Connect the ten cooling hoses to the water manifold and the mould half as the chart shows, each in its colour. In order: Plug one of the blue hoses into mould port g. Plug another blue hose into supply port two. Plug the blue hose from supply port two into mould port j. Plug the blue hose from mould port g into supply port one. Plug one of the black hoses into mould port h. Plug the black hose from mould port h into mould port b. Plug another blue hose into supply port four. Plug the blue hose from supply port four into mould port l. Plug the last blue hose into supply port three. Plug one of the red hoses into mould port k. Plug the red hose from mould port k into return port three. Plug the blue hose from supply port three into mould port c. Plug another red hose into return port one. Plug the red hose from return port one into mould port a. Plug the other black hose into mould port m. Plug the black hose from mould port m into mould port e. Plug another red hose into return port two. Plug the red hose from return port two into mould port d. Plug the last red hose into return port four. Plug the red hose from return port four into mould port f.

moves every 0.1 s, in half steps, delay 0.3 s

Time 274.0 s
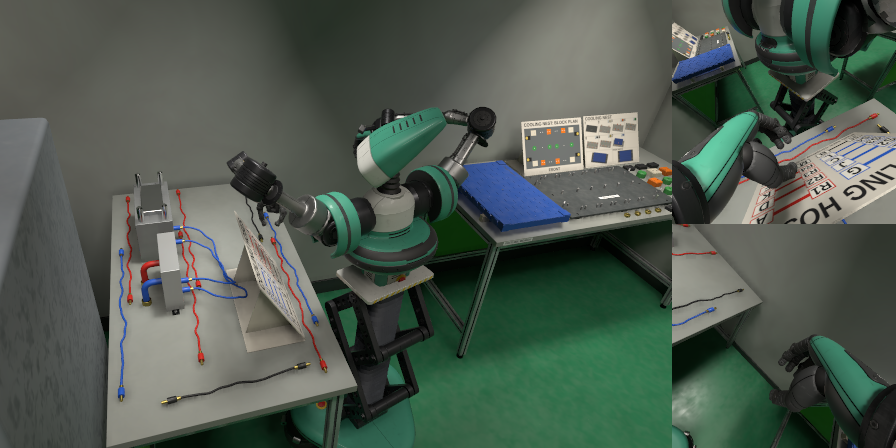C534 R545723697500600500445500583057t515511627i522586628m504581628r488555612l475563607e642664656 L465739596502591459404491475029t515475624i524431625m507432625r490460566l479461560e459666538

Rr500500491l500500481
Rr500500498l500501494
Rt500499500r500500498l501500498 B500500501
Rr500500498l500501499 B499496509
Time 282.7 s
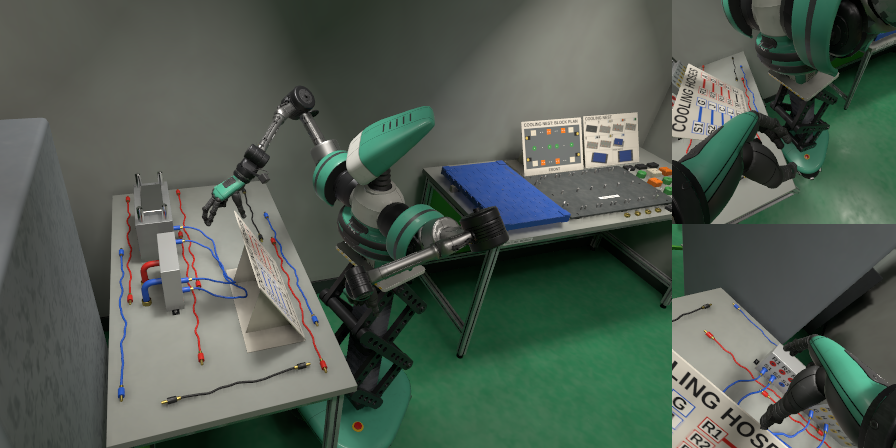C534 R427727582493599492413490452096t515488623i524606624m506607626r490540566l479539560e481664676 L545739500541591503527491404029t515475624i524431625m507432625r490460566l479461560e603666495

R423544573487510511500e513496507
R431548584489508509500e515496508
R444554597490506505500e515496508
R461560607e515498510
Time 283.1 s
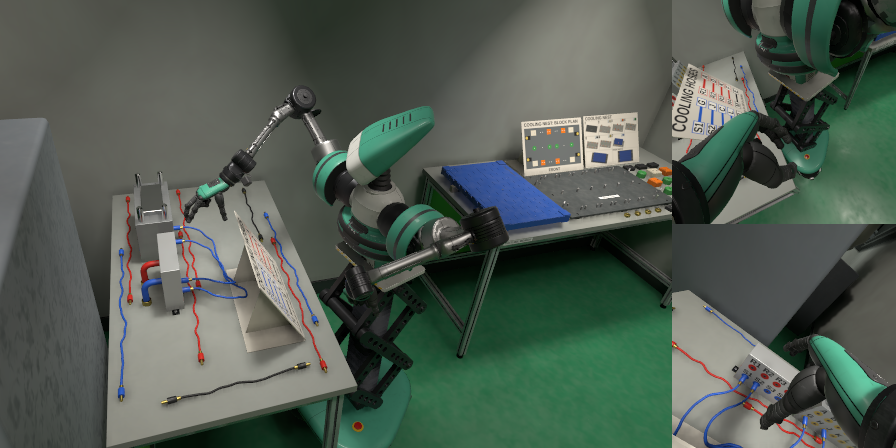C534 R408736595483597483410478462096t515488623i524606624m506607626r490540566l479539560e483663677 L544739500541591503527491404029t515475624i524431625m507432625r490460566l479461560e603666495

R481564617496500496500e518498514
R499568623497500490500e518500514
R520570629500500484500
R540570628502498478500
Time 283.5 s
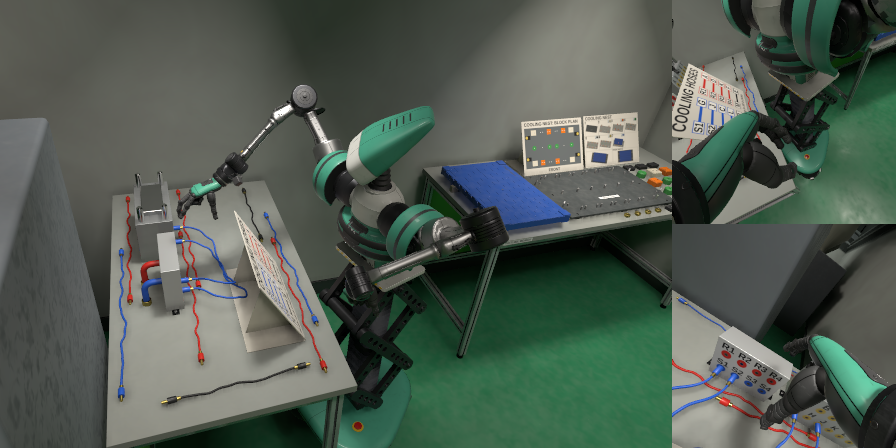C534 R401749618484596478410477464096t515488623i524606624m506607626r490540566l479539560e487663679 L544739500541591503527491404029t515475624i524431625m507432625r490460566l479461560e603666495

R556566627501498472500e521494504
R570562623503500470500e518492502
R581558616504502467500e519494504
R586548607502502466500e517494504
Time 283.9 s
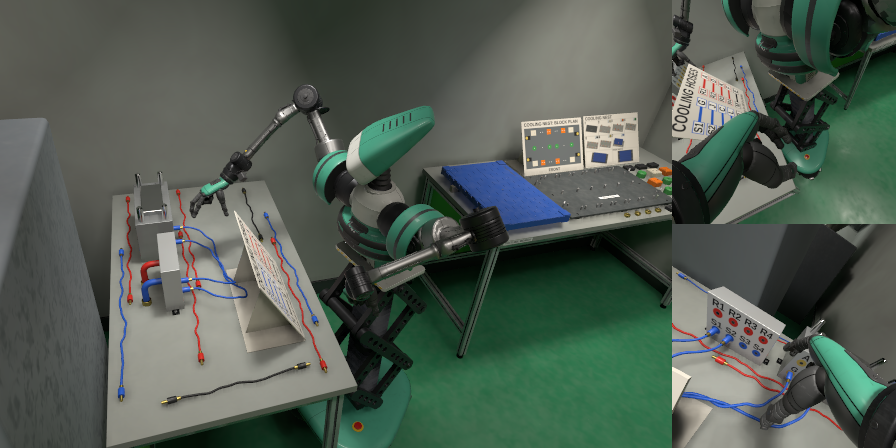C534 R411764644500597478407492464096t515488623i524606624m506607626r490540566l479539560e491663683 L544739500541591503527491404029t515475624i524431625m507432625r490460566l479461560e603666495

R587540595502504466500e514494500
R583530581503504470500e512494501
R575522564503504474500e510494499
R562516550502504478500e506496499
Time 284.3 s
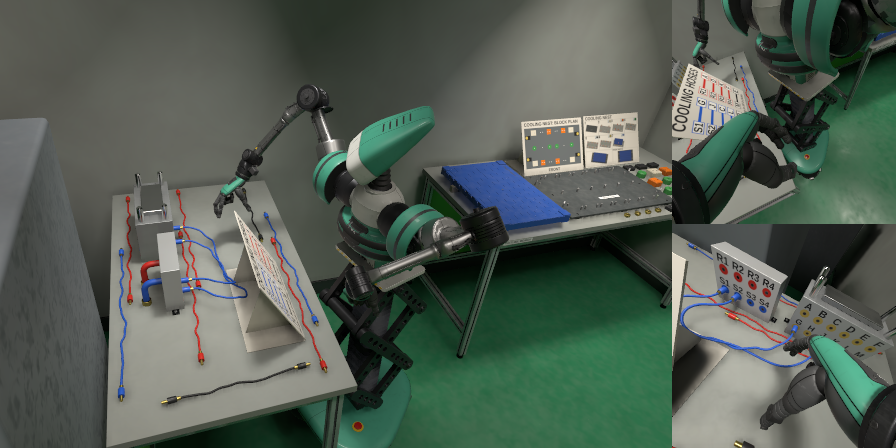C534 R427773663519596478407511465096t515488623i524606624m506607626r490540566l479539560e495663684 L545739500541591503527491404029t515475624i524431625m507432625r490460566l479461560e603666495

R544510535502502484500e504498498
R524504521501500490500e502498498
Re498500498
R502500502
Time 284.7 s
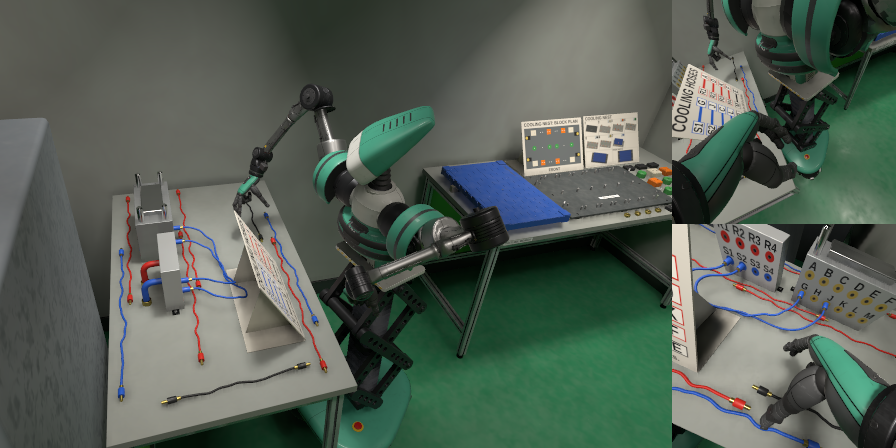C534 R441776674533592478409525468096t515488623i524606624m506607626r490540566l479539560e498662685 L545739500541591503527491404029t515475624i524431625m507432625r490460566l479461560e603666495

hold
hold
R495532507502502500500t500504501i500495501m500498499
R491566513t500510501i500489501m500492499
R490586517t500514501i500486501m500488500
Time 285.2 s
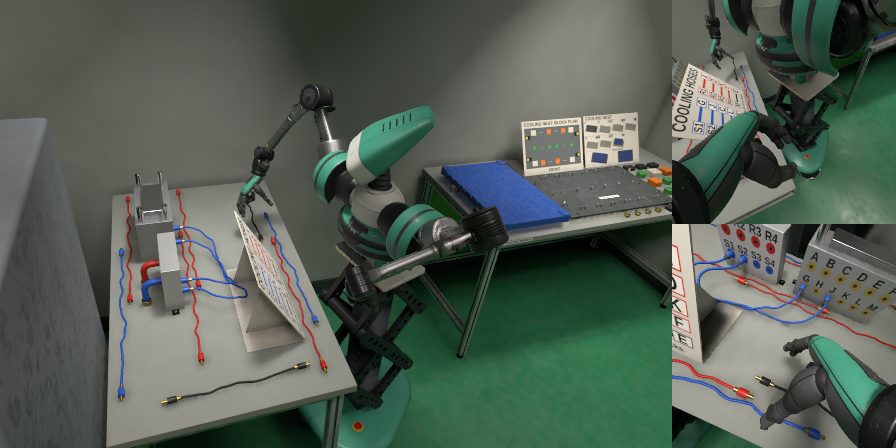C534 R443777675535591478409527468096t515488623i524606624m506607626r490540566l479539560e498662685 L544739500541591503527491404029t515475624i524431625m507432625r490460566l479461560e603666495

R488578517500502500500t500512501i500488500m500487500
R493550511i500488500m500487501
Ri500489500m500488500
Rt500502498i500488500m500488500
